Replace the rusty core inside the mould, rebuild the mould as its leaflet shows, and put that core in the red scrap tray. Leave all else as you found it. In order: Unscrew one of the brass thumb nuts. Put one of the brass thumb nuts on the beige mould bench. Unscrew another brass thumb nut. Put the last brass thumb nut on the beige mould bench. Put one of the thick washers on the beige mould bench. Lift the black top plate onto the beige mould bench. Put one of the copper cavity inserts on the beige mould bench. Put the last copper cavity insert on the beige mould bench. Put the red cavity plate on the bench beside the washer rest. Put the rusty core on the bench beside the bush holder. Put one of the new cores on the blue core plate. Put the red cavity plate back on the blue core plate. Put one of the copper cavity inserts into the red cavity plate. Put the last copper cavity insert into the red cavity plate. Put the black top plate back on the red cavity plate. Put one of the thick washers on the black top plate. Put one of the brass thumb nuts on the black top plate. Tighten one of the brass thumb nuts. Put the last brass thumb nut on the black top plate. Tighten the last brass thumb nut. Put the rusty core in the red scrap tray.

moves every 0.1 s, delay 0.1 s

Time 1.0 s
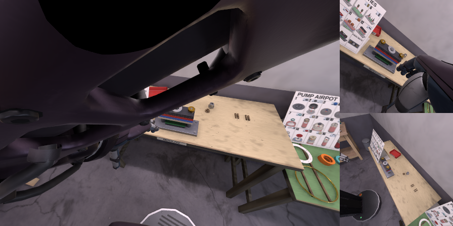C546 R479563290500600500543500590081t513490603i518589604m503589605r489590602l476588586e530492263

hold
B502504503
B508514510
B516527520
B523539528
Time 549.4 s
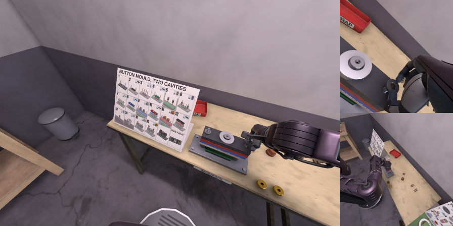C546 R573604313500600500544500590011t514523590i514555592m505537557r491535551l482534546e609543245

R498503500
R499503500
R498503500
R499503500
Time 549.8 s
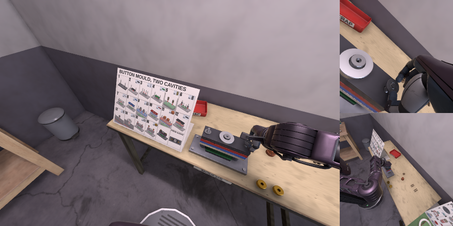C546 R573605313500600500544500590011t514523590i514555592m505537557r491535551l482534546e609543245

hold
R499501499
hold
hold
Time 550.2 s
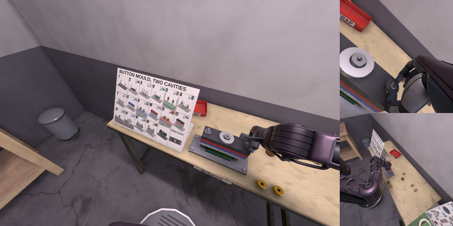C546 R573606313500600500544500590011t514523590i514555592m505537557r491535551l482534546e609544245

hold
R499500500
R499501500
R499503500
R499503500
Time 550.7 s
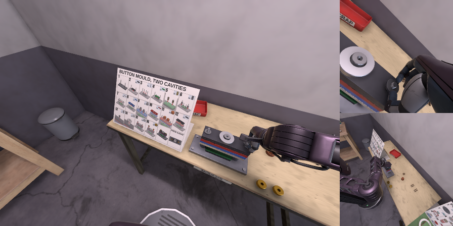C546 R573606313500600500544500590011t514523590i514555592m505537557r491535551l482534546e609544245

R498503500
R498503500
R498504500
R499503500
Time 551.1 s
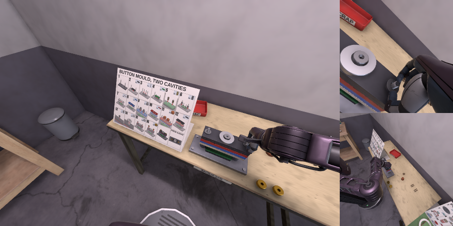C546 R573608313500600500544500590011t514523590i514555592m505537557r491535551l482534546e609545246

R499502500
R499501500
R499501500
R498501500
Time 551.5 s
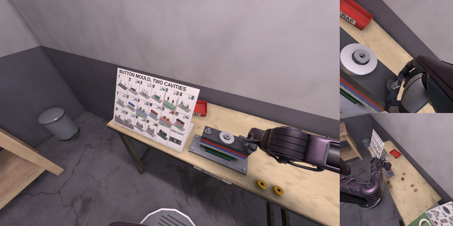C546 R573609313500600500544500590011t514523590i514555592m505537557r491535551l482534546e609546246

R498501500
R498502500
R499502500
R499499500
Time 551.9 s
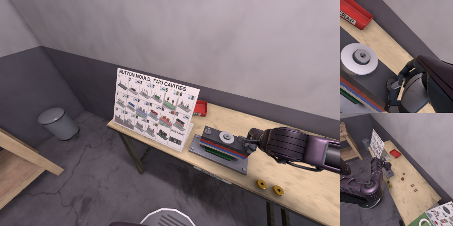C546 R573609313500600500544500590011t514522591i515555591m505537557r491535551l482534546e609546246

hold
hold
hold
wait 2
Rt500501500
